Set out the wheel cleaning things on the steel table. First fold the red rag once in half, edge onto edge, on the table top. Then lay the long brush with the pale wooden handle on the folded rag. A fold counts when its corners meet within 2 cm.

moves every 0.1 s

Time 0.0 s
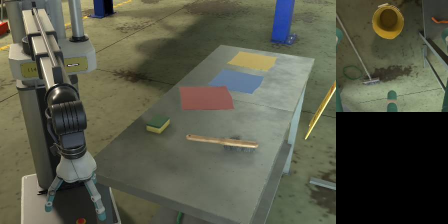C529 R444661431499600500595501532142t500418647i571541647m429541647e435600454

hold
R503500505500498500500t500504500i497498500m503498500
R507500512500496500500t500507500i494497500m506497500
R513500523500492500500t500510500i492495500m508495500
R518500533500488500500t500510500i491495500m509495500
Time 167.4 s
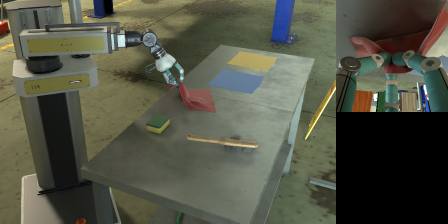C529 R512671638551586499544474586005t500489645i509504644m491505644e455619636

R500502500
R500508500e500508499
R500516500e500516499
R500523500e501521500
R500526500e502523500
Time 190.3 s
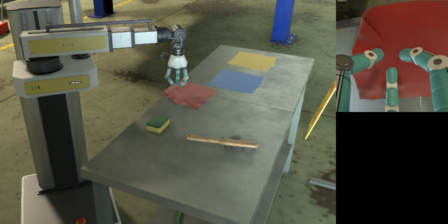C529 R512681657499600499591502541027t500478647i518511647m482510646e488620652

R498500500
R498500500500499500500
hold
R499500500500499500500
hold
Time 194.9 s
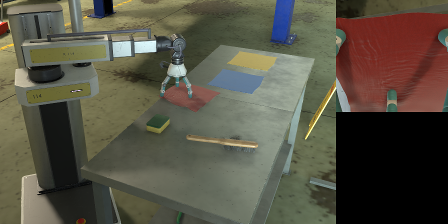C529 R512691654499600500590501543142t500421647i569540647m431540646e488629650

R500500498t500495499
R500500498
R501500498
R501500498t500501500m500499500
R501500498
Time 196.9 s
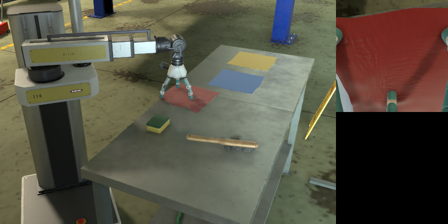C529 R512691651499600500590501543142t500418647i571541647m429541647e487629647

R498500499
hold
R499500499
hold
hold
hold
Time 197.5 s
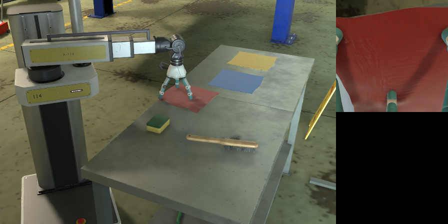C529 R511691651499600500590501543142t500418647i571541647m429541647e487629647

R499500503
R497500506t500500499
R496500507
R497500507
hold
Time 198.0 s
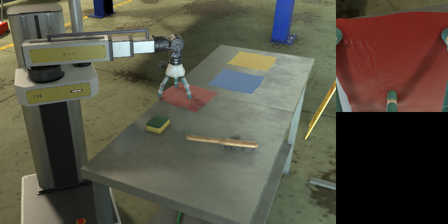C529 R510691654500600500590501543142t500418646i571541647m429541647e485630649

hold
hold
R499499500t500500501
R499495500e500495500
R500488500e500489500
R500484500e501484500
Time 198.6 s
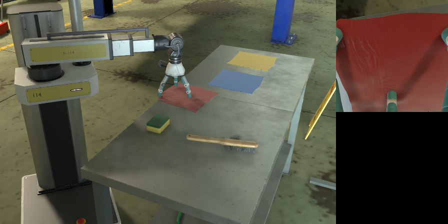C529 R510689654500600500590500543142t500418647i571541647m429541647e485627649

R500487500e501487500
R500494500
hold
hold
hold
hold
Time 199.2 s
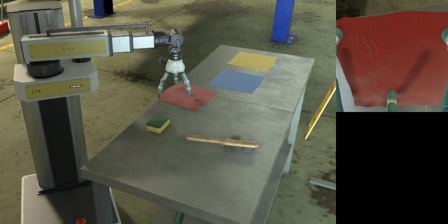C529 R510686654500600500590500543142t500418647i571541647m429541647e485624649

hold
R501499500500498500500t500503500i498498500m502499500
R502499500500496500500t500506500i495497500m505497500
R502500500500494500500t500509500i492495500m508496500
R500500499500491500500t500510500i491495500m509495500
R499500498500488500500t500509499i491495499m509495499
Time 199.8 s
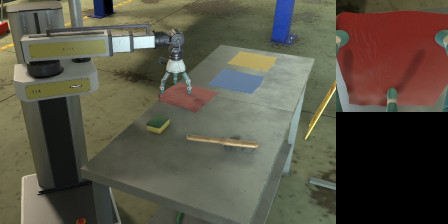C529 R510686654500600500586500551128t500428647i562536647m438536647e486624649

R497500497500485500500t500507499i491495499m509495499
R496500497500483500500t500505500i491495500m509495500
R495500496500482500500t500505500i491495500m509495500
R493500496500481500500t500507500i490494500m509494500
R492500495500480500500t500508500i490494500m510494500
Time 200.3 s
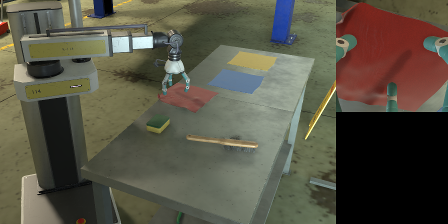C529 R508686652500600500566501575100t500438647i549528646m452528647e483624647

R491500494500480500500t500508500i490494500m510494500
R490500494500480500500t500508500i490494500m510494500
R489500494500481500500t500508500i490494500m510494500
R488500493500482499500t500508500i490494500m510494500
R488500492500483499500t500508500i490494500m510494500
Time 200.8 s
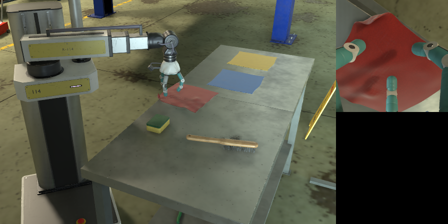C529 R503686649500600500536500593069t500451647i534519646m466519647e478624644

R487500492500485500500t500509500i490494500m511494500
R489500493500487500500t500511500i491495500m505497500
R490500494500490500500t500511500i496498500m505497500
R491500494500493500500t500511500i497499500m503498500
R491500494500496500500t500511500
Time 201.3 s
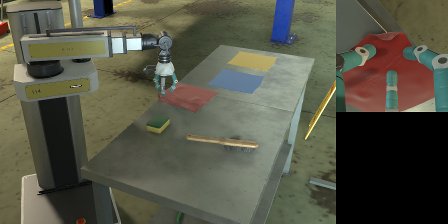C529 R497686645500600500516500599044t500465647i524513646m475514647e472624641

R492500495500498500500t500502499i495497499m505497498
R492500495t500501500i499499500m501500500
R493500495t500502500
R493500495t500504499i498499499m502499499
R494500495t500501500i501501500m499500500
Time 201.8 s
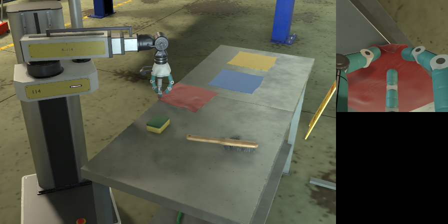C529 R493686642500600500513500599034t500473646i521512646m479512646e468624639

R494500496t500501500i501500500m500499500
R495500497i502501501m498501501
R496500498
R497500498
R498500498
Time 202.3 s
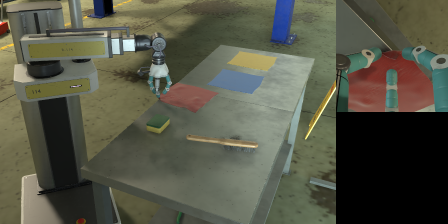C529 R491686641500600500513500599035t500474646i522513647m478513647e465624637

hold
hold
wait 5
R500502500
R500507500e500507500
R500511500e500512500
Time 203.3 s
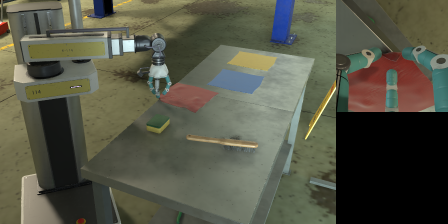C529 R490687640500600500513500599035t500474646i522513647m478513647e465625637

R500511500e500511500
R500506500
hold
hold
Rt500501500i498499500m502499500
Rt500504500i495498500m505498500
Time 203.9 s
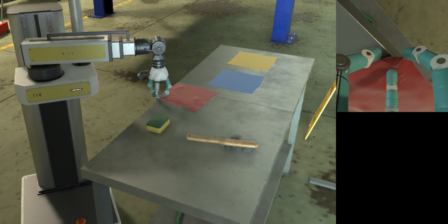C529 R490690640500600500513500599035t500474646i522513647m478512647e465628637

Rt500504500i495497500
Rt500504500i495497500m505497500
Rt500504500i495497500m505497500
Rt500504500i495497500m505497500
Rt500504501i495497500m505497500
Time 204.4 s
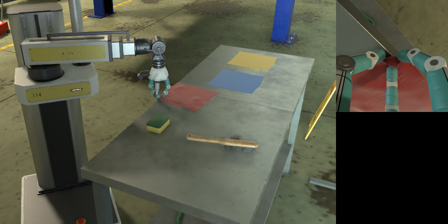C529 R490690640500600500513500599021t500480646i515509647m484509647e465628637

Rt500504501i495497500m505497500
Rt500505500i495497500m505497500
Rt500506500i495497500m505497500
Rt500506500i495497500m505497500
Rt500506499i495497499m505497499
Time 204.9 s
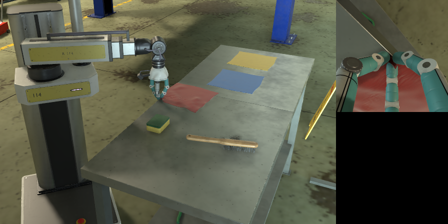C529 R490690640500600500513500599006t500487647i509505647m491505647e465628637

Rt500506499i494497499m506496499
Rt500507499i493497499m503498498
Ri493497499m503498498
Rt500503499i496499498m506496497
Rt500506497i492496495m512492495
Rt500508496i489494493m515491493
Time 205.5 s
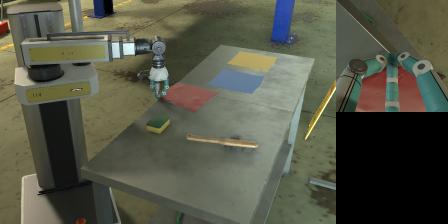C529 R490690640500600500513500599001t500492648i506502648m491506649e465628637

Ri489495494
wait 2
R499499500
R499494500e500494500
R500487500e500487500
R500481500e501482500
R500482500e501482500
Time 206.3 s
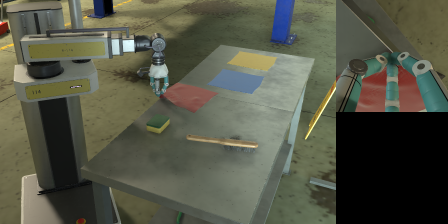C529 R490685640500600500513500599000t500492648i506502648m491506649e465623637

R500489500e501489500
hold
R500500500
hold
hold
R507499502499500504500
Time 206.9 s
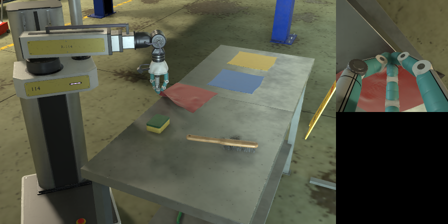C529 R490682640500600500513500599000t500492648i506502648m491506649e465621637

R516499505498501507500
R529499508498502511500
R535497509498504513500
R540496508498505514500
R540495508498506513500
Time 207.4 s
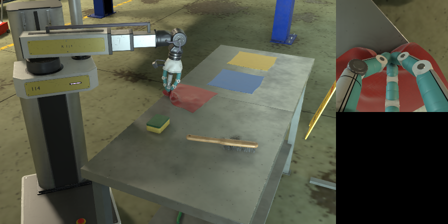C529 R504681644481598497517507598000t500492648i506502648m491506649e491621642

R540494506499508511500
R538494505499510510500
R530495503499509508500
R522496503499507505500
R511498501
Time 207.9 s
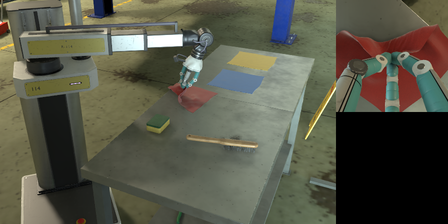C529 R522678647465594499530512595000t500492648i506502648m491506649e518621644

hold
hold
hold
hold
hold
R505499498501503501500
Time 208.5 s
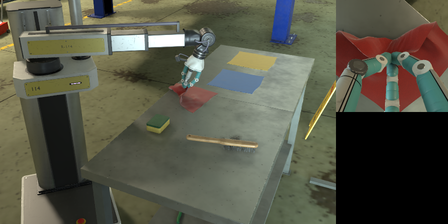C529 R523678647464593499531512594000t500492648i506502648m491506649e519621644

R511499495501507501500
R517499491500511502500
R520498489500514502500
R519498488500515502500
R516498487500515502500
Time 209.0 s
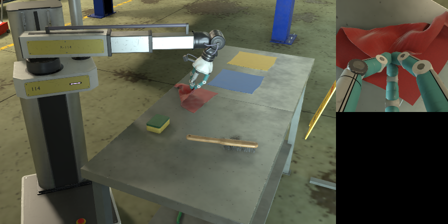C529 R532677642462592508551513585000t500492648i506502648m491506649e529621636

R513498487500515502500
R512499486500515501500
R510499486500515500500
R508499486501514500500
R505499488501512500500
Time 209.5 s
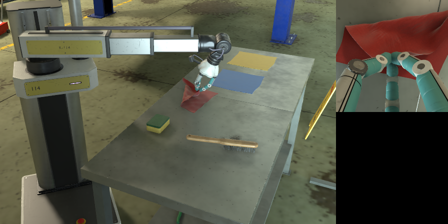C529 R537677635464591519572514568000t500492648i506502648m491506649e534620624

R503500492500509501500
R501500496
R501500499500501500500
R500500500
hold
hold
